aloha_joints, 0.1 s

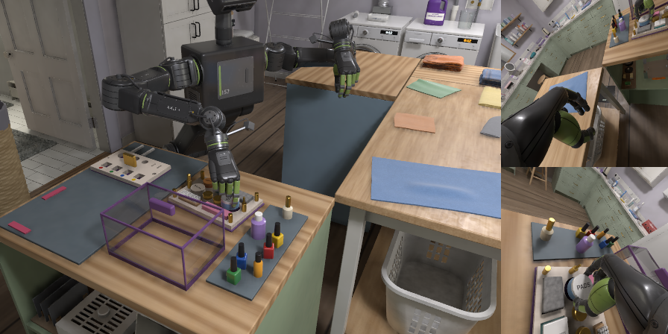R joints 104 60 -109 102 62 -63 67, 551 -320 52, 0 0 -100, 96 -26 -1, 29, tips 14 17 124, 15 77 126, 7 45 63, -10 43 56, -22 42 51. L joints 77 68 -41 125 88 -90 29, 400 249 204, 1 0 -100, -91 42 -1, 32, tips 15 -23 124, 24 -70 125, 7 -70 125, -10 -41 66, -21 -39 60. Torso joints 356. Base. Camera 1352 -825 698, -70 50 -50, 58 82 1
[1.338, 1.194, -0.722, 2.182, 1.536, -1.570, 0.504, 0.33, 0.015, -0.023, 0.124, 0.024, -0.070, 0.125, 0.007, -0.070, 0.125, -0.010, -0.041, 0.066, -0.021, -0.039, 0.060, 1.818, 1.039, -1.910, 1.784, 1.076, -1.106, 1.170, 0.30, 0.014, 0.017, 0.124, 0.015, 0.077, 0.126, 0.007, 0.045, 0.063, -0.010, 0.043, 0.056, -0.022, 0.042, 0.051, 0.356, 0.000, 0.000, 0.000]

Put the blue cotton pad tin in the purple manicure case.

[1.338, 1.194, -0.722, 2.182, 1.537, -1.570, 0.504, 0.34, 0.015, -0.023, 0.124, 0.024, -0.070, 0.125, 0.007, -0.070, 0.125, -0.010, -0.041, 0.066, -0.021, -0.039, 0.060, 1.817, 1.031, -1.908, 1.784, 1.076, -1.111, 1.176, 0.14, 0.015, 0.038, 0.120, 0.017, 0.056, 0.122, 0.007, 0.045, 0.063, -0.011, 0.042, 0.056, -0.022, 0.042, 0.051, 0.356, 0.000, 0.000, 0.000]
